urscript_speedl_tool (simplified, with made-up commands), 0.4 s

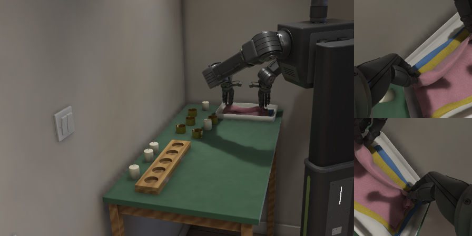R 421 694 2013, -1 100 -8, 10 8 99, 0, tips 15 38 105, 18 47 107, 3 37 105, -11 38 103, -24 40 92. L 261 694 2061, -2 100 -8, -29 -8 -95, 0, tips 10 -33 105, 18 -42 105, 8 -44 106, -10 -38 102, -23 -40 92. Base. Camera 749, -2 35 94, 100 5 0

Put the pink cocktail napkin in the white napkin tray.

right: speedl(in_tool([-0.011, 0.047, 0.031, 0.20, 0.01, 0.06]), a=5)
right: rq_move(255)
right: set_thumb([0.000, 0.000, 0.000])
right: set_index([0.000, 0.000, 0.000])
right: set_middle([0.000, 0.000, 0.000])
right: set_ring([0.000, 0.000, 0.000])
right: set_little([0.000, 0.000, 0.000])
left: speedl(in_tool([0.002, -0.044, 0.032, -0.22, 0.01, -0.03]), a=5)
left: rq_move(255)
left: set_thumb([0.000, 0.000, 0.000])
left: set_index([0.000, 0.000, 0.000])
left: set_middle([0.000, 0.000, 0.000])
left: set_ring([0.000, 0.000, 0.000])
left: set_little([0.000, 0.000, 0.000])
set_base([0.000, 0.000, 0.000])
